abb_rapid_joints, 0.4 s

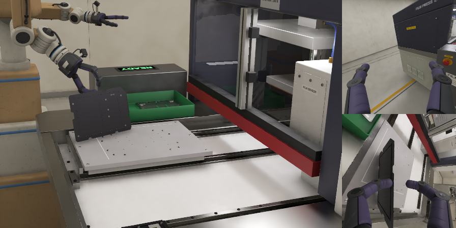R joints -31 89 -59 115 60 -41 114, 231 -601 947, 65 -44 -63, 23 -67 70, 26, tips 0 -21 131, 0 21 131. L joints 7 28 8 82 -44 13 103, 525 300 1047, 82 -56 -7, -57 -81 -14, 126, tips 0 75 146, 0 -74 147. Torso joints 638. Camera -52 -2065 1340, 32 90 -30, 94 -33 1
T_ROB_R: MoveAbsJ [-31.0,89.2,-59.4,114.5,60.2,-40.9,113.6], vmax, fine, tool0;
T_ROB_R: g_MoveTo 25.7;
T_ROB_R: Set_thumb [0.0,-21.3,131.2];
T_ROB_R: Set_index [0.0,21.0,130.6];
T_ROB_L: MoveAbsJ [6.7,27.7,7.6,81.7,-44.0,12.7,102.7], vmax, fine, tool0;
T_ROB_L: g_MoveTo 126.1;
T_ROB_L: Set_thumb [0.0,74.6,146.0];
T_ROB_L: Set_index [0.0,-74.1,146.5];
Set_torso [637.5];

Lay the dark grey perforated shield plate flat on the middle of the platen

T_ROB_R: MoveAbsJ [-30.3,86.5,-59.0,112.3,60.0,-40.6,112.4], vmax, fine, tool0;
T_ROB_R: g_MoveTo 16.1;
T_ROB_R: Set_thumb [0.0,-15.8,129.7];
T_ROB_R: Set_index [0.0,16.0,130.6];
T_ROB_L: MoveAbsJ [6.8,27.7,7.5,81.6,-44.0,12.7,102.7], vmax, fine, tool0;
